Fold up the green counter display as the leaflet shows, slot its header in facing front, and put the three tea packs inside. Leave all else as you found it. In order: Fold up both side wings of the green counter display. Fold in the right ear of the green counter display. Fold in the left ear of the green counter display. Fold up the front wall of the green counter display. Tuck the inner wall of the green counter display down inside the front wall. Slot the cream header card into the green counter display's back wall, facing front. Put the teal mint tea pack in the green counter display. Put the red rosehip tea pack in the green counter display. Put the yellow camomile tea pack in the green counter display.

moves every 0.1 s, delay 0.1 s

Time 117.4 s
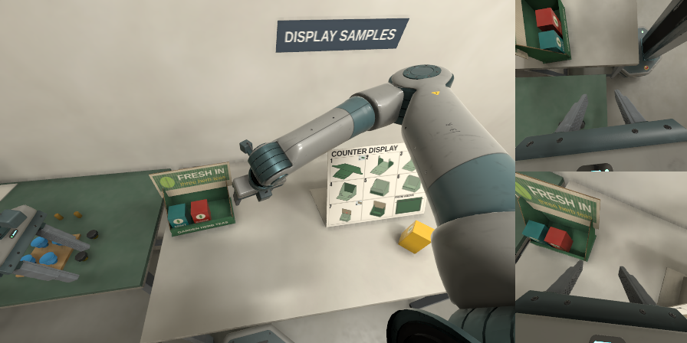C545 R497627348482591538591501541086e587543348 L388628296526596507524500403065e334556215 E489545

R574499511500494499500
R578499509500494499500e589501448
R581499506500494500500e590500437
R584500502500494500500 L501499499
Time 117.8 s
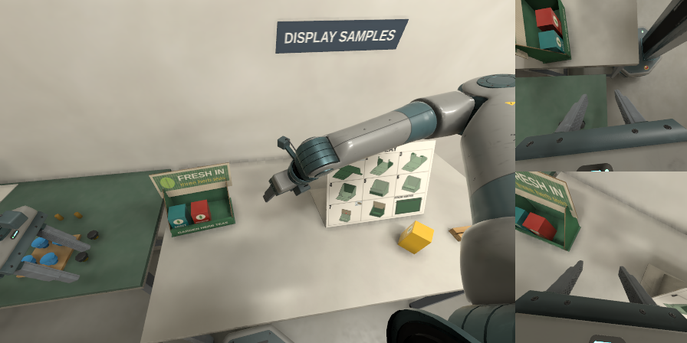C545 R521627352480591537588500548086e616544335 L388629296526596507524500403065e334556215 E489545

R586499497500494500500
R587500492500494500500
R586500487500494500500
R584499484500494500500
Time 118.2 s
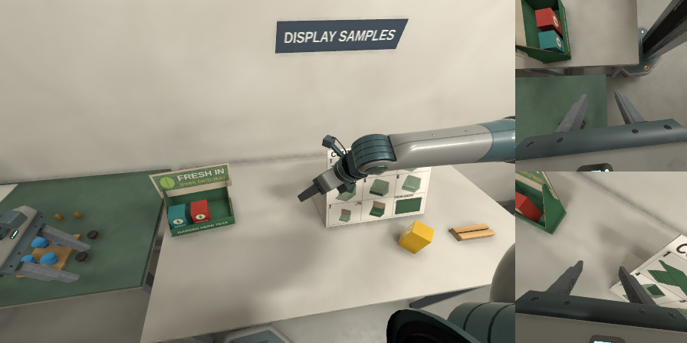C545 R549627352477591535584501554086e645546308 L388629296526596507524500403065e334556215 E489545

R580500479500494499500
R576499476500494499500
R572500473500494499500e521531408
R569500473500494499500
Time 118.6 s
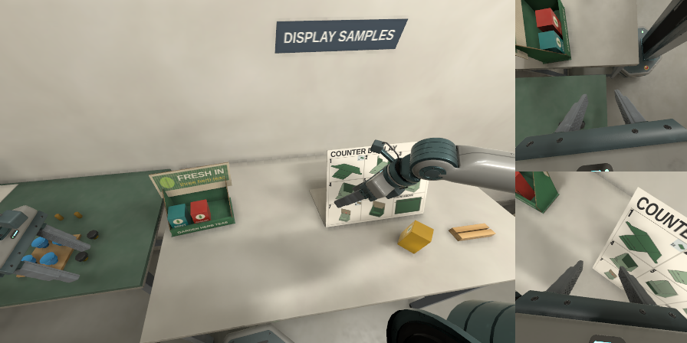C545 R576627346474591533580501560086e662555274 L388629296525596507524501403065e333556216 E489545

R564500472500494500500
R561500472500494499500
R559501474500494499500e497519440
R558502476500494499500e495517447
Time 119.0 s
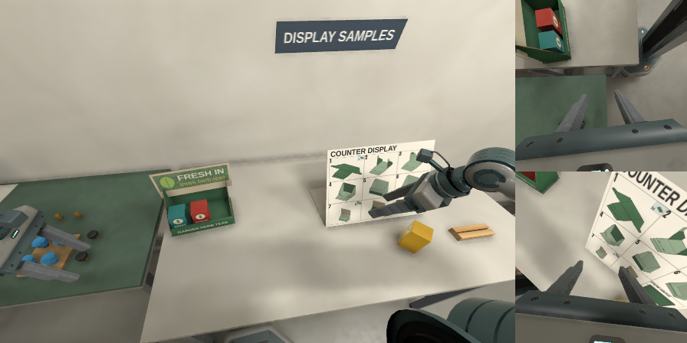C545 R599627338472591531576501565086e665565245 L388629297525596507524500403065e333556216 E489545

R557505479500494500500e494513456
R556509480500494500500e494509462
R555514482500494499500e494508471
R554518484500494499500e494509477
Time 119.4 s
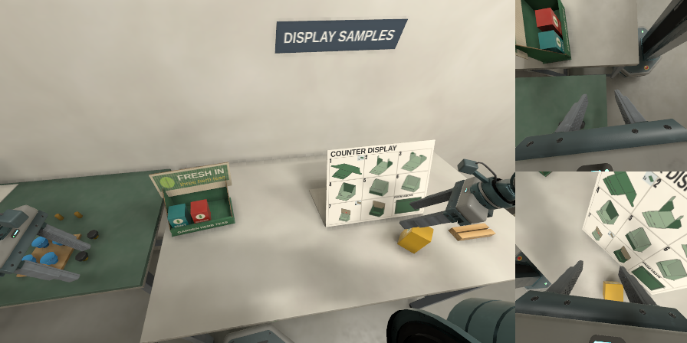C545 R618629330469591529571501571086e663570229 L388628297525596507524500403065e333556216 E489545

R553523486500494499500
R552525488500495499500
R543523489500495499500
R533518491
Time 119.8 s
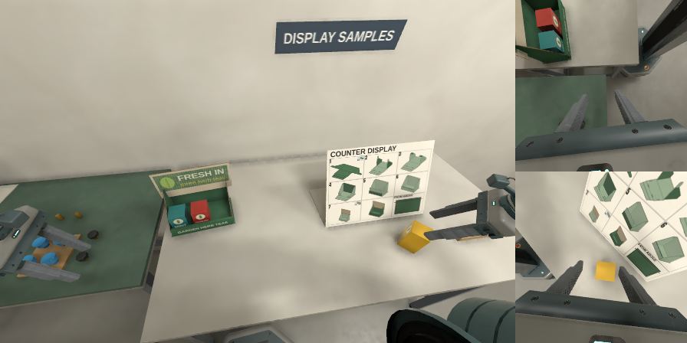C545 R636637326468591527565501576086e661572223 L388629297525596507524500403065e333556216 E489545

R519510493
R509505496
hold
hold
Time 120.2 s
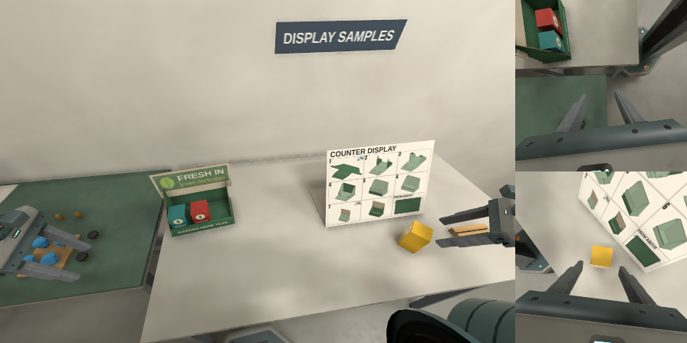C545 R644641323467591526563500577086e661573221 L388629297525597507524500403065e333556216 E489545

hold
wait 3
R499499499
Re500503501
R499499499
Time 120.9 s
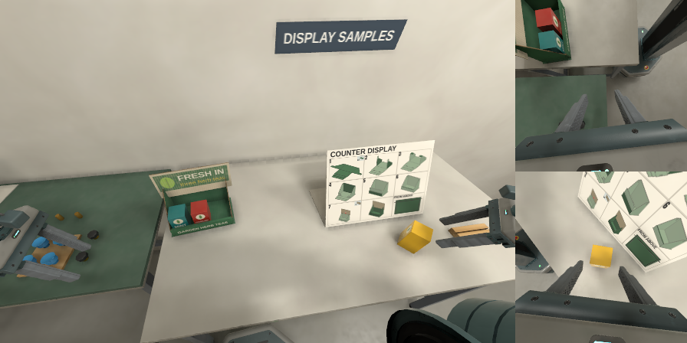C545 R644642323468591526563500577086e661572221 L388629297525597507524500403065e333556216 E489545

hold
hold
hold
R497504500500500500497
R495510501500501500500
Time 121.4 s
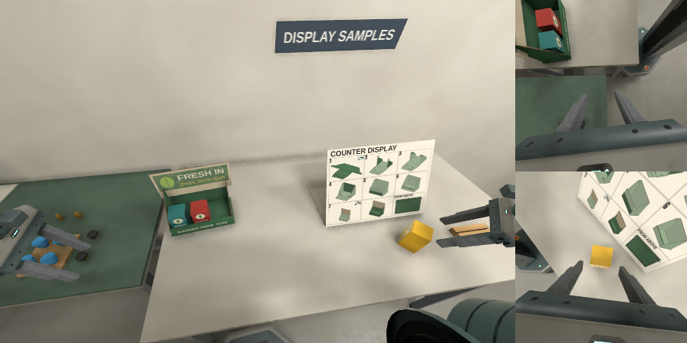C545 R644641323468591526563500577086e661573221 L388628297525596507524500403065e333556216 E489545

R491518504500502500497
R490523505500503500497
R490522505500502500497e500506506
R493518504500501500497e500506506
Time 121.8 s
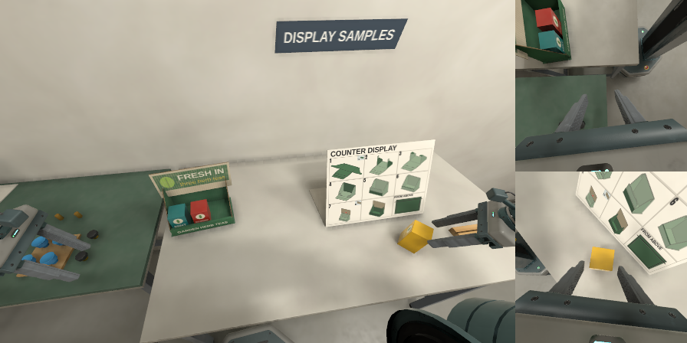C545 R641647325468591527565500576079e661573223 L388628297525597507524500403065e333556216 E489545

R496511502501500500497e500504504
R498505501501500500497
R499501499500500500497
R500499499500500500497
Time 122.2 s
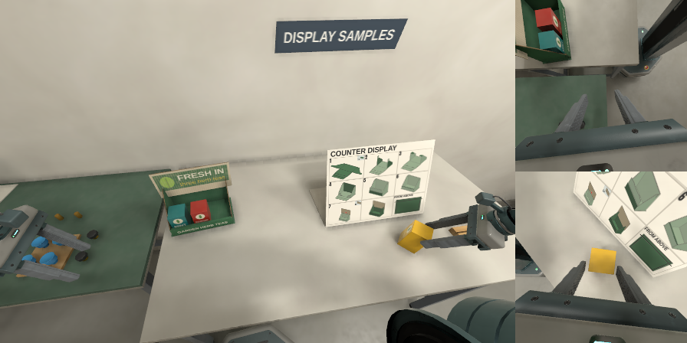C545 R640651326468591527565500576073e661574224 L388628297525597507524500403065e333556216 E489545

R500499499
R500499499500500500497
hold
R500499499500500500497
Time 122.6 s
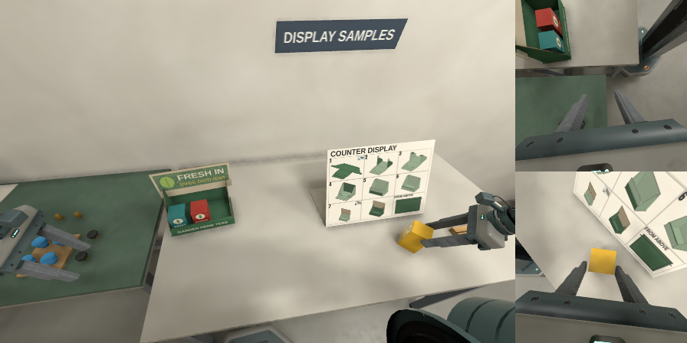C545 R640651326468591527565500576068e661574224 L388628297525597507524500403065e333556216 E489545

hold
R500499499500500500497
hold
R500499499500500500497
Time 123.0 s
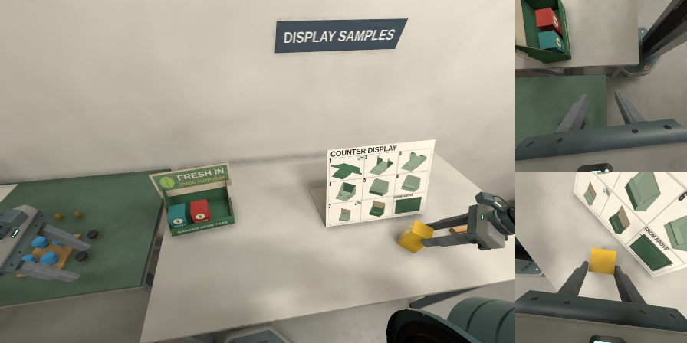C545 R640651326468591527565500576062e661574224 L388628297525597507524500403065e333556216 E489545

hold
R500499499500500500497
hold
R500499499501500500497
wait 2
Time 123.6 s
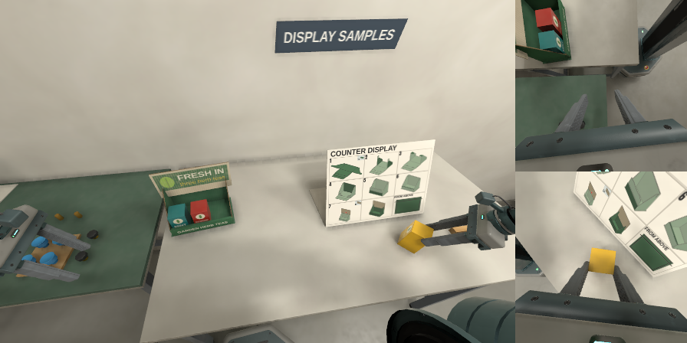C545 R640651326468591527565501576057e661574224 L388628297525597507524500403065e333556216 E489545

R500499500500500500500
hold
hold
hold
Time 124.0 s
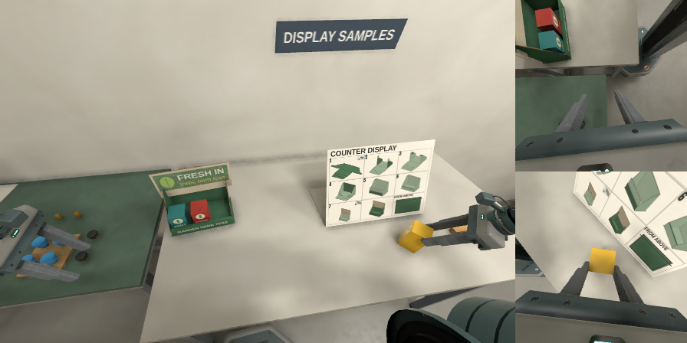C545 R640651326468591527565500576057e661574224 L388628297525597507524500403065e333556216 E489545

hold
R499489499
R498477499
R489462500500501500500e500496496
R479452501500503500500e500496497
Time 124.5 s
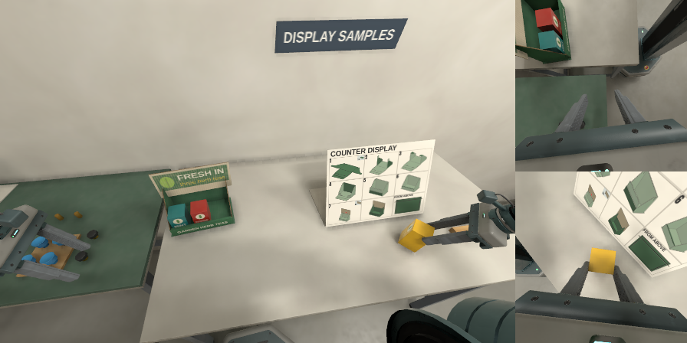C545 R640648326468591527565500576057e661573224 L388628297525597507524500403065e333556216 E489545

R470448504500504500500
R465449506500504500500
R462452508500504500500e504492514
R460452509500504501500e505492517
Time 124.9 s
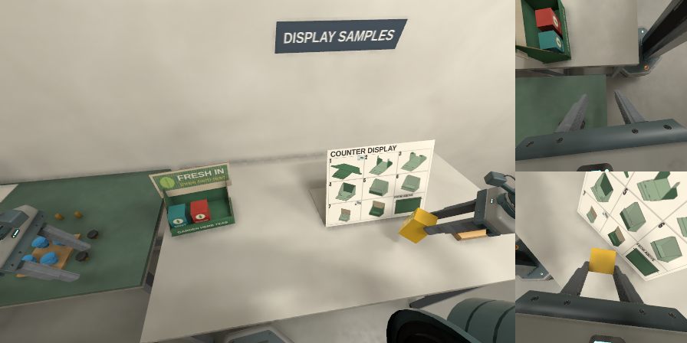C545 R632633328470591528568500573057e662571224 L388629297525597507524500403065e333556216 E489545

R460453510500504501500e505493522
R461453510500504501500e505491528
R460455512500504501500
R458458513500504501500
